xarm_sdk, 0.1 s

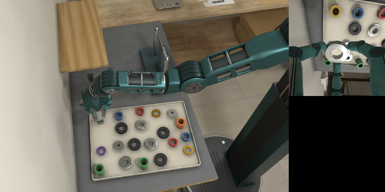R 706 -82 199, 0 -1 -100, -91 42 0, 51, tips 0 -34 152, 29 17 152, -29 17 152. Base. Camera 645 484 1124, -12 -55 -83, -98 19 2
arm.set_servo_cartesian([705.8, -82.3, 198.6, 180.0, -0.4, -115.1])
arm.set_gripper_position(292)
arm.move_thumb(0.0, -33.9, 152.1)
arm.move_index(28.9, 16.7, 152.2)
arm.move_middle(-29.2, 16.9, 151.9)
base.move(0.0, 0.0, 0.0)

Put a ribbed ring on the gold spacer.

arm.set_servo_cartesian([701.9, -87.7, 202.5, 180.0, -0.4, -115.6])
arm.set_gripper_position(208)
arm.move_thumb(0.0, -26.7, 149.9)
arm.move_index(19.9, 9.7, 149.1)
arm.move_middle(-20.2, 9.9, 148.9)
